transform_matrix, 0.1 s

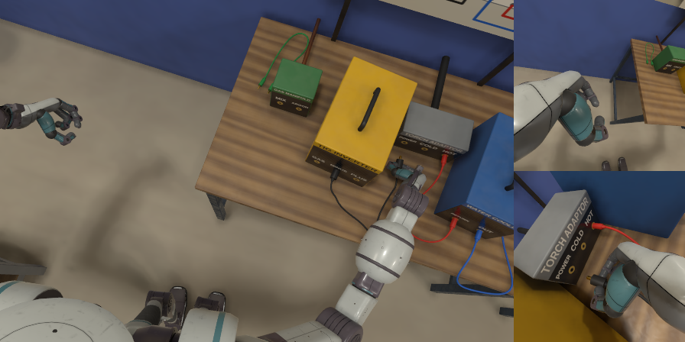R 665 -713 45, 67 40 -63, 9 -88 -46, 10, tips 25 36 133, 26 77 135, 9 56 77. L 542 320 269, -28 -61 -74, -91 -7 40, 13, tips 24 -35 133, 26 -82 135, 9 -55 93. Base. Camera 195 -239 1381, 27 1 -96, 14 -99 3
right matrix: 0.741 0.092 0.665 0.665 -0.251 -0.881 0.401 -0.713 0.623 -0.464 -0.630 0.045; gripper: 0.010; thumb: 0.025 0.036 0.133; index: 0.026 0.077 0.135; middle: 0.009 0.056 0.077
left matrix: 0.297 -0.912 -0.283 0.542 -0.793 -0.070 -0.606 0.320 0.533 0.404 -0.744 0.269; gripper: 0.013; thumb: 0.024 -0.035 0.133; index: 0.026 -0.082 0.135; middle: 0.009 -0.055 0.093
base: 0.000 0.000 0.000

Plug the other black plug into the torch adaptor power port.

right gripper: 0.000; thumb: 0.027 0.044 0.130; index: 0.027 0.068 0.131; middle: 0.009 0.056 0.078
left matrix: 0.297 -0.912 -0.283 0.541 -0.793 -0.070 -0.606 0.320 0.532 0.404 -0.744 0.269
